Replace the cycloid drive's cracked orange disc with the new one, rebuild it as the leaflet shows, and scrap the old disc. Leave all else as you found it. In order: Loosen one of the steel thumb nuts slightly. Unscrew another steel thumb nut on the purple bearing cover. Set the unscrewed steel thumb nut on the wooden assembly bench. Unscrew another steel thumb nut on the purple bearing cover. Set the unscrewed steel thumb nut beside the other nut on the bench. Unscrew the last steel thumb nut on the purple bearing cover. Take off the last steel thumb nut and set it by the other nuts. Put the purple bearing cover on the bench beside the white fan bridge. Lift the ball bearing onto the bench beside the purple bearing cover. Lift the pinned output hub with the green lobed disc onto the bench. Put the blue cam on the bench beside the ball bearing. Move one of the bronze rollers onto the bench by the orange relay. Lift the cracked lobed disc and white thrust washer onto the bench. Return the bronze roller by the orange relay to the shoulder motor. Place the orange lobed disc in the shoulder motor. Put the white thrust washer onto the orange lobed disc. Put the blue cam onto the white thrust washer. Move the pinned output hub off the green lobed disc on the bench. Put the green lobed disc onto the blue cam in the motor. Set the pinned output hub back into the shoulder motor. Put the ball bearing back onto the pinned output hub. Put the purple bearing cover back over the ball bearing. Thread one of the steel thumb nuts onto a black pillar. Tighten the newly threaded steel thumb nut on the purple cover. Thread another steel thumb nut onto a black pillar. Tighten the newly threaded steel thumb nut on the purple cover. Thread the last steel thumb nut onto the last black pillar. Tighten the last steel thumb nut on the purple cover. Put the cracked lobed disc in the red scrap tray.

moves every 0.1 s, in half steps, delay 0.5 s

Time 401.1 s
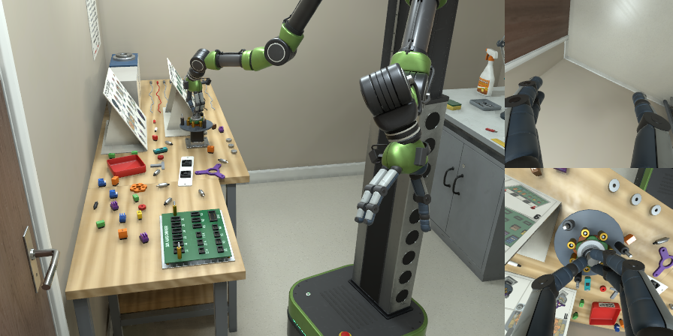C526 R439675758503600496565495424003t500489645i512510646m488509646e527600714 L564618443485588455588533535126t500575645i512426647m488426647e591587538

Rt500506498i500494498m500493498
Rt500505498
Rm500496499
Rt500502500i500497499m500499499
Rt500501501i500498499m500501500
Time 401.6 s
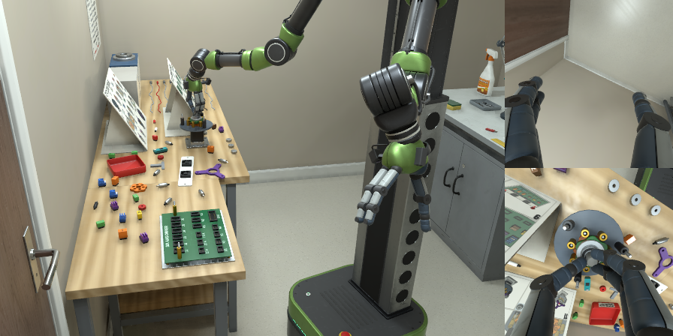C526 R439675758503600496565495424004t500489645i512511647m488510647e527600714 L564618443485588455588533535126t500575645i512426647m488426647e591587538

Rt500500501i500499499m500502500
Rt500499502i500500499
Rt500500501i500501500m500502501
Ri500500501
Ri500501501
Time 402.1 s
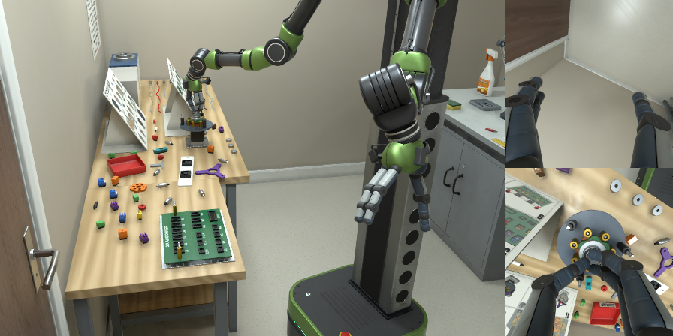C526 R439675759503600497565496424000t500493642i512508646m488505645e527600714 L564617443485588454588533535126t500575645i512426647m488426647e591587538

Rt500501500m500502501
Rt500499500
hold
hold
Ri500501500m500502500
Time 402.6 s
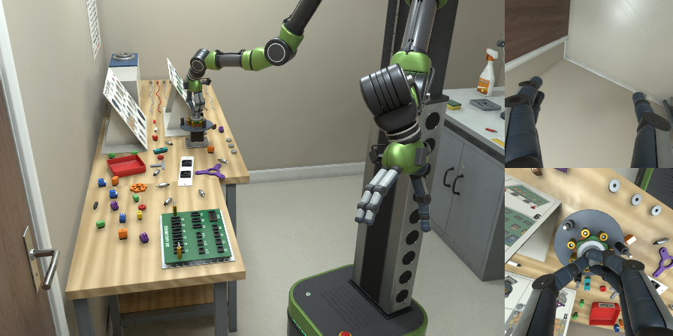C526 R439675758503600496565495424000t500491645i512508645m488507645e527600714 L564618443485588455588533535126t500575645i512426647m488426647e591587538

hold
Rt500499501i500501501m500503501
Ri500501501
hold
hold
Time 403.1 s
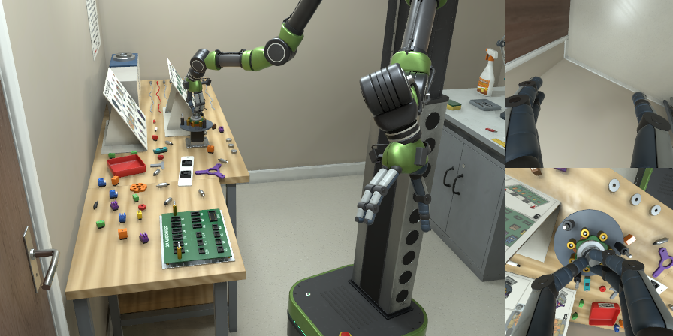C526 R439675758503600496565495424002t500490645i512509646m488508646e527600714 L564618443485588455588533535126t500575645i512426647m488426647e591587538

hold
hold
hold
hold
Rm500499500
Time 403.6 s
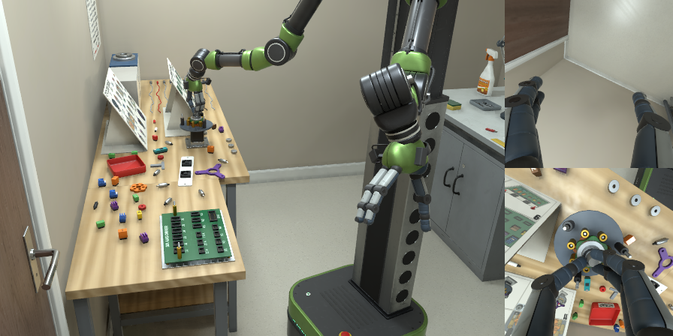C526 R439675758503600496565495424005t500488646i512510647m488511647e527600714 L564617443485588455588533535126t500575645i512426647m488426647e591587538

hold
hold
hold
hold
hold
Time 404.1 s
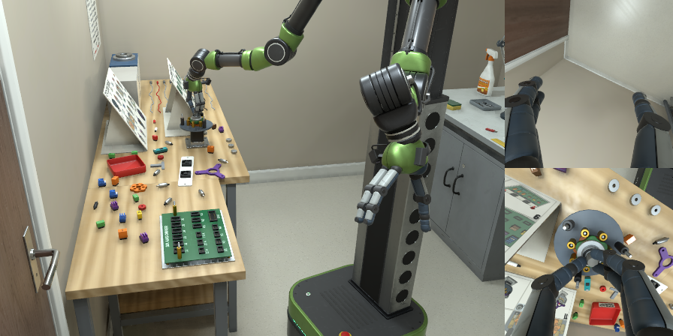C526 R439675758503600496565495424006t500488646i512511647m488511647e527600714 L564618443485588455588533535126t500575645i512426647m488426647e591587538

hold
hold
hold
R501498502
R501496502
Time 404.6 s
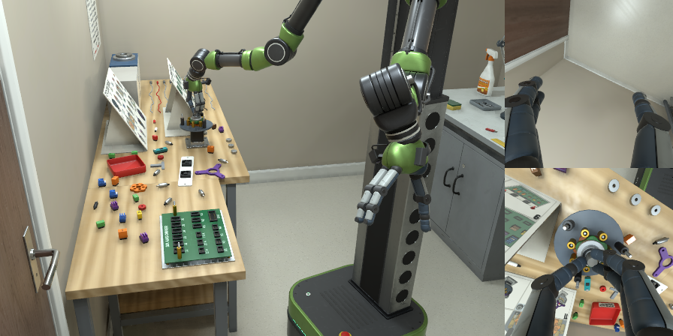C526 R439675758503600496565495424006t500488646i512511647m488511647e527600714 L564618443485588455588533535126t500575645i512426647m488426647e591587538

R501494502
R503494501
R503494501
hold
hold
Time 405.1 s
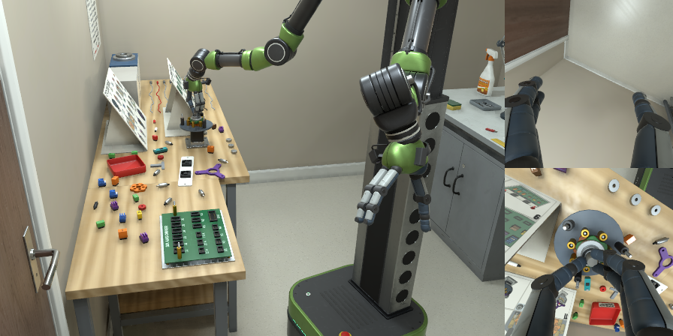C526 R439675758503600496565495424006t500488646i512511647m488511647e527600714 L564618443485588455588533535126t500575645i512426647m488426647e591587538

hold
hold
hold
hold
hold
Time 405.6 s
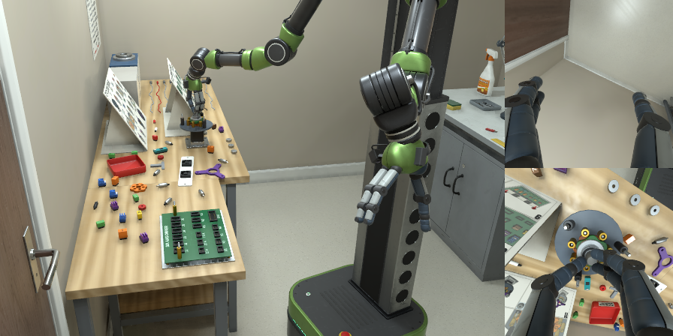C526 R439674758503600496565495424006t500488646i512511647m488511647e527600714 L564618443485588455588533535126t500575645i512426647m488426647e591587538

hold
hold
hold
hold
hold
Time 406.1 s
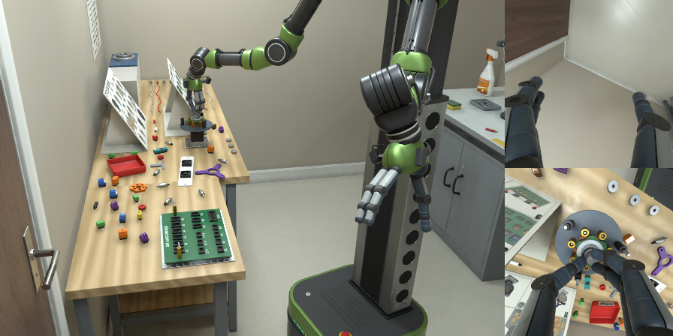C526 R439674758503600496565495424006t500488646i512511647m488511647e527600714 L564618443485588455588533535126t500575645i512426647m488426647e591587538

Rt500493500i500506500m500507500
Rt500485500i500515500m500515500
Rt500481500i500519500m500519500
hold
hold
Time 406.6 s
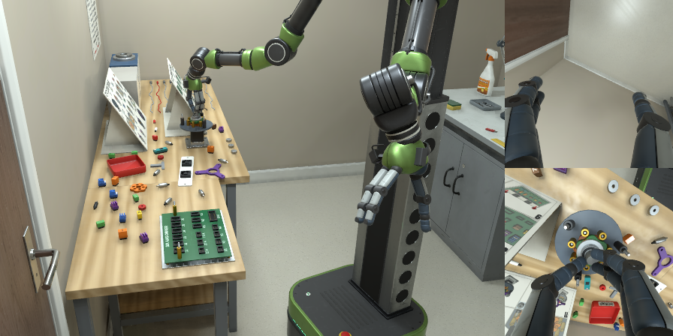C526 R439674758503600496565495424006t500488646i512511647m488511647e527600714 L564618443485588455588533535126t500575645i512426647m488426647e591587538

hold
hold
hold
hold
hold
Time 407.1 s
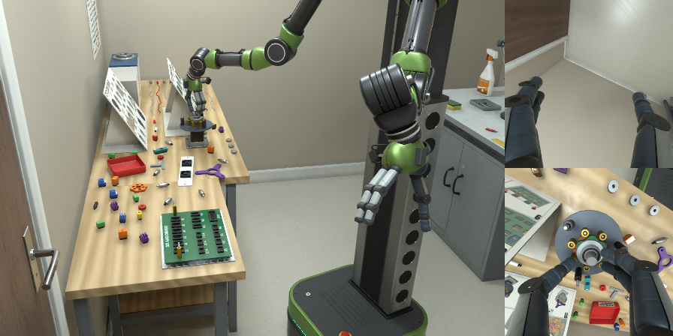C526 R439674758503600496565495424040t500470646i512528647m488527647e527600714 L564618443485588455588533535126t500575645i512426647m488426647e591587538

R501500502
R502502499
R502506499
R503510498
R503514498501500502500
R503516498
R503518498
R503514501501500502500
R503510501
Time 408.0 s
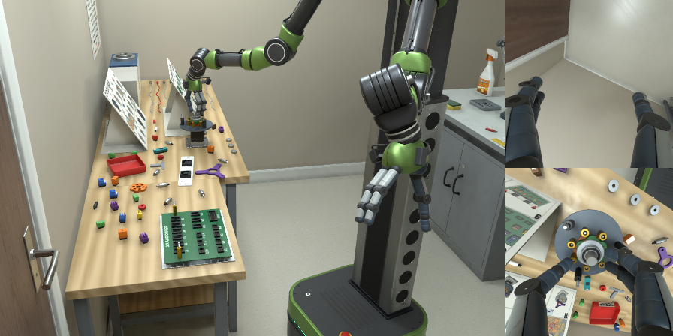C526 R439675758503600496565495424046t500468646i512531647m488530647e527600714 L564618443485588455588533535126t500575645i512426647m488426647e591587538

R503506501
hold
hold
hold
hold
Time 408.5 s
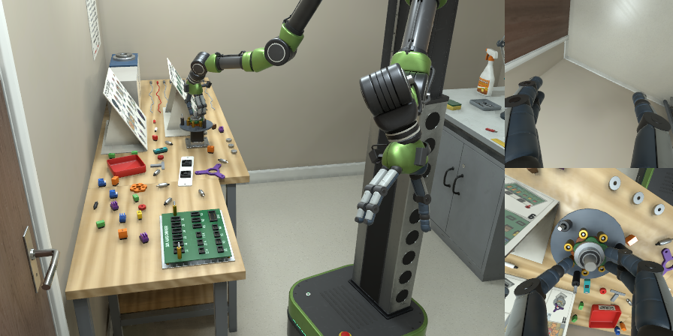C526 R440678757503600497565496424046t500468646i512531647m488530647e527600714 L564618443485588455588533535126t500575645i512426647m488426647e591587538

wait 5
R501498502
hold
hold
hold
Rt500505500i500495500m500495500
Rt500506500i500494500
Rt500506500i500494500m500494500
Rt500506500i500494500m500494500
Rt500506500i500494500m500494500
Rt500506500i500497500m500498500
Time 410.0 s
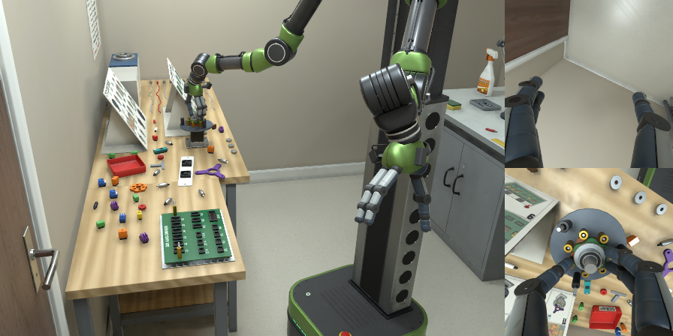C526 R440679757502600497565496424046t500468646i512531647m488530647e527600713 L564618443485588455588533535126t500575645i512426647m488426647e591587538

Rt500506500i500500499m500501500
Rt500506499
Rt500502499i500498499m500498499
Rt500505498i500494499m500494499
Rt500508497i500491499m500491498
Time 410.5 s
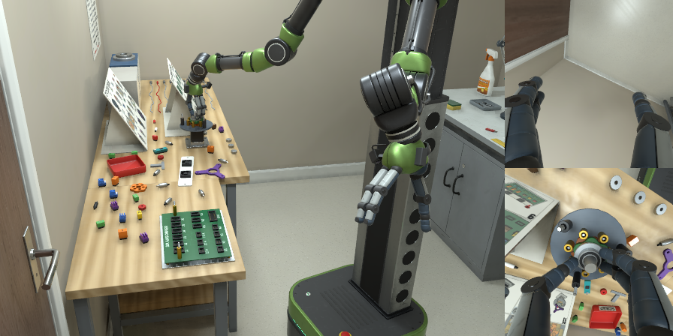C526 R440679757502600497565496424029t500477646i512523647m488523647e527600713 L564618443485588455588533535126t500575645i512426647m488426647e591587538

Rt500509497i500492498
Rt500507498
Rt500503499i500496499m500497499
R504510499t500502500m500498500
Rt500503500i500497500m500498500
